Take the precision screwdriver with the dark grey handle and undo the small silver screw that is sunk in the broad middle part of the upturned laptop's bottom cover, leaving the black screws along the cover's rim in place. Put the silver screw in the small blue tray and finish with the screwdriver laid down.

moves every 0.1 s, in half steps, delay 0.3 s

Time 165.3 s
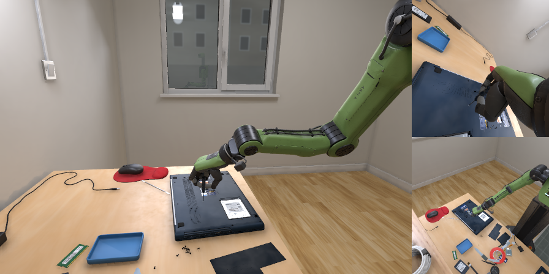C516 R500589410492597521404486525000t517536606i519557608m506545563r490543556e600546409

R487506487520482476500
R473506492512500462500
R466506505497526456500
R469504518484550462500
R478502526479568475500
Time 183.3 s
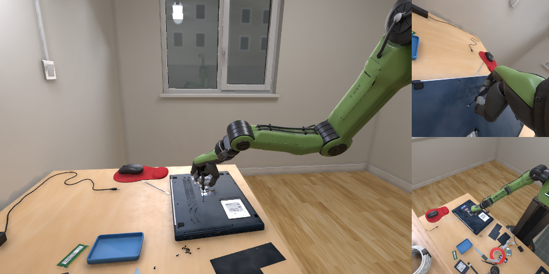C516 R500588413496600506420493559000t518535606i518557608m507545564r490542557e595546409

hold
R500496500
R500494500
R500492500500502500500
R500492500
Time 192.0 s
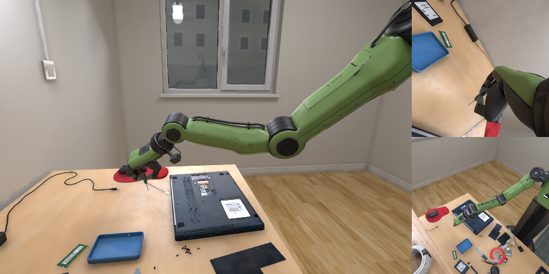C516 R453582407496591542401500489000t517536606i518557608m507545563r490543556e552541388

R500516500
hold
hold
hold
hold
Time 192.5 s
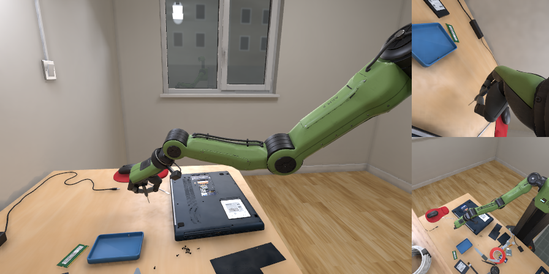C516 R453592407496591542401500489000t517536606i518557608m507545563r490543556e552552388

R500510500
R500516500
R500516498500498500500
R498510498500500500500
R499510494494504501500
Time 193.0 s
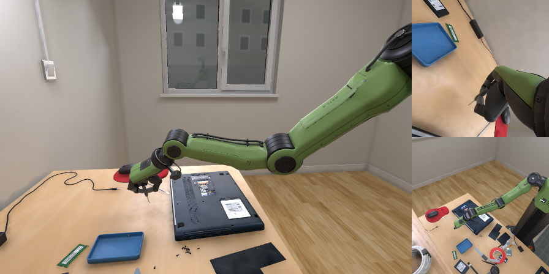C516 R453592407496591542401500489000t517536606i518557608m507545563r490543556e552551388

R499510487488510499500
R496516481484516500500
R494520480480520500500
R492522480477522501500
R490522481477524501500
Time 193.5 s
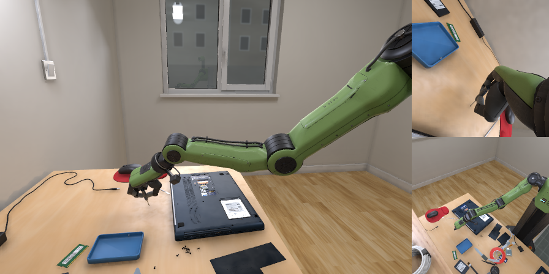C516 R453596406496592540400500491000t517536606i518557608m507545563r490543556e552551387

R487526483477524503500
R485526486479524504500t501505498i501495498
R486528489478524505500t501503499i501497499m500500501
R485524493480524506500t500502499i500498500m500499502r500499502
R489524495483522504500t499500500i500499500m500499503r500498503
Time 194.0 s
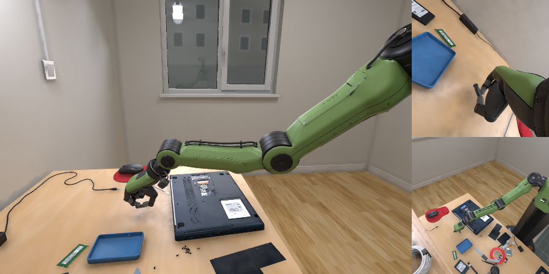C516 R451602401502598521401499512000t518536606i518557608m507545563r490543556e547548384

R490518498487518505500t499500502i500498501m500499511r500497510
R494514499491512504500t499502502i500497501
hold
R500502500502498498500t501501502i500499500
Rt501501502i500499499
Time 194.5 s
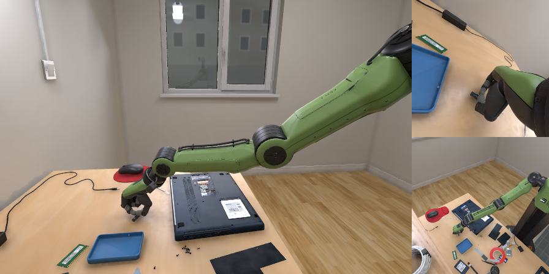C516 R448607398500600504405498531000t517539604i519553607m507544567r490541560e543544383

Rt501498501i501497498m500500499
Rt501500500i501495497m500500497r500500497
hold
Rt501502499i501495497
R502494502500500498500t500498501i500500499
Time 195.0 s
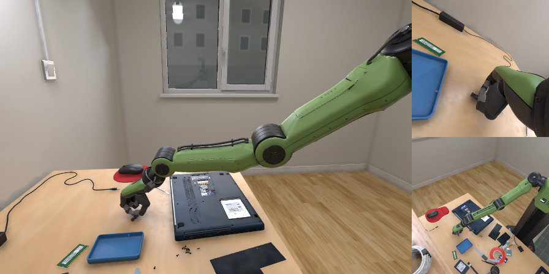C516 R447607398499600503405498532000t517542605i519554609m507544574r490540566e542543382

R500478502501500496500t499488503i498512500m500500501r500500501
R496460509504500501500t498478503i497521500m500500502r500500503
R494448517507498508500t498478502i497524500
R497450522511494517500
R500456520513490525500t499493499m499500501
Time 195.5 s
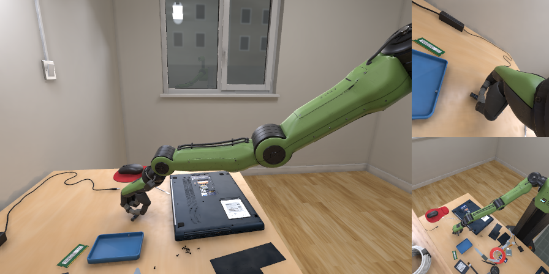C516 R447606398500600503405499532000t517538606i519554608m507544572r490540563e542543383

R505466513514488530500t501497499
R508468508514486532500i500501500m500500501
R513470499511486533500
R516470491511484533500
R522468484509482533500
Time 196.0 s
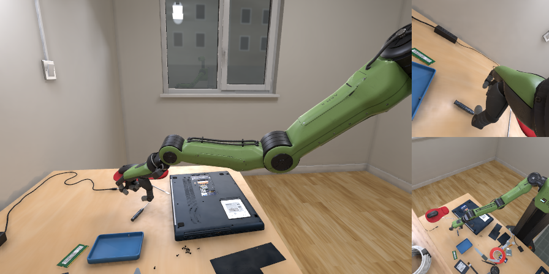C516 R446594403484598512405481526030t515516607i516578608m506544574r490540566e551550388

R527466479510482531500
R533464472508480530500
R538462467508480530500
R540464466506480528500
R538468465505482526500
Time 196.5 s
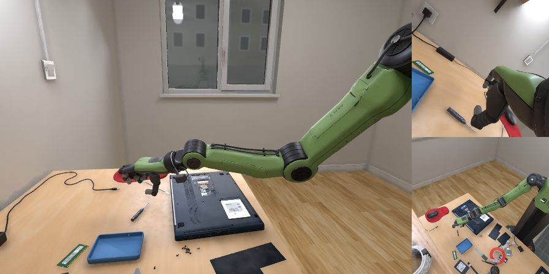C516 R450585401455588517412453509031t516516607i516578608m506544574r490540566e566560393

R531474470504484521500
R526480475503488515500
R516488485502492509500
R508494493
R502500498
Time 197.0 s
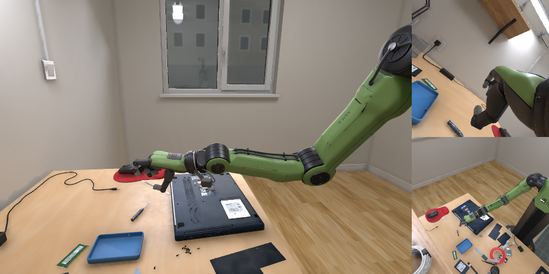C516 R458576393433573512426434493031t516516607i516578608m506544574r490540566e581564398

hold
hold
hold
hold
hold
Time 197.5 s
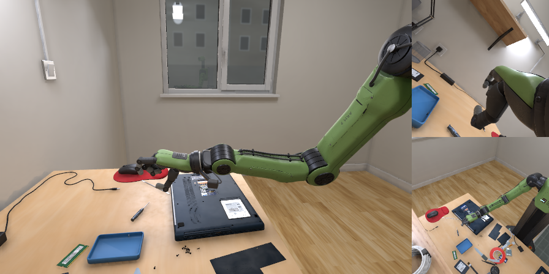C516 R460574391430571511429431490031t516516607i516578608m506544574r490540566e583565399

hold
hold
hold
hold
hold
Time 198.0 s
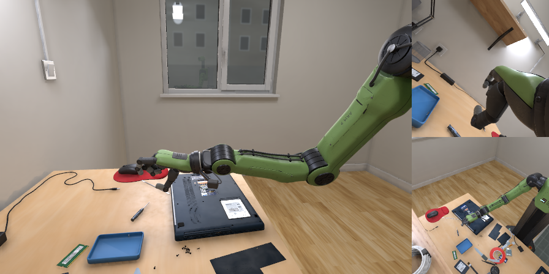C516 R460574391430571511429431490031t516516607i516578608m506544574r490540566e583565399

done
